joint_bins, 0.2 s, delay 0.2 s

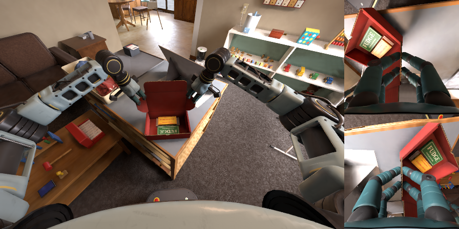R joints 73 40 -67 94 79 -87 -84, 540 -128 1002, 15 23 -96, -71 70 5, 0, tips 19 -6 130, 19 7 131, -19 7 131, -19 -6 131. L joints 73 40 -66 94 79 -87 -86, 541 137 1003, 15 -22 -96, 72 70 -5, 0, tips 18 5 131, 19 -8 131, -19 -9 130, -19 4 130. Torso joints 720. Base. Head -3 53. Camera 130 -4 1416, 60 -3 -80, -5 -100 0

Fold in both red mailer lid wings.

127 128 126 140 114 126 164 0 128 128 128 128 128 128 128 128 128 128 128 128 128 129 124 140 116 127 163 0 128 128 128 128 128 128 128 128 128 128 128 128 128 128 128 128 128 128
